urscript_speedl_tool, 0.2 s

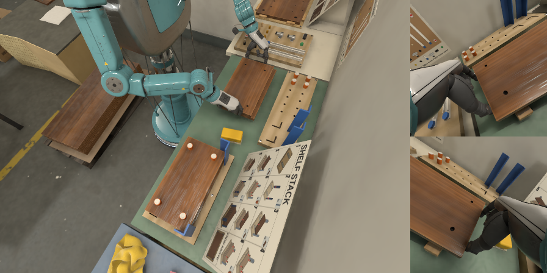R 60 752 506, 10 97 21, 89 1 -46, 50, tips 11 2 124, 13 91 124, 6 43 74. L 198 750 781, -11 97 -20, -90 -1 44, 50, tips 12 -3 124, 13 -91 125, 6 -44 74. Base. Camera 808, -6 89 45, 100 6 0

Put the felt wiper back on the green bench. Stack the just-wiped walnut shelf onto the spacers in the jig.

speedl(in_tool([0.000, 0.000, 0.000, 0.00, 0.00, 0.00]), a=5) # right
rq_move(126) # right
set_thumb([0.017, 0.003, 0.004]) # right
set_index([0.007, -0.001, 0.007]) # right
set_middle([0.000, 0.000, 0.000]) # right
speedl(in_tool([0.000, 0.000, 0.000, 0.00, 0.00, 0.00]), a=5) # left
rq_move(122) # left
set_thumb([0.012, -0.001, -0.002]) # left
set_index([0.007, -0.001, 0.000]) # left
set_middle([0.000, 0.000, 0.000]) # left
set_base([0.000, 0.000, 0.00])
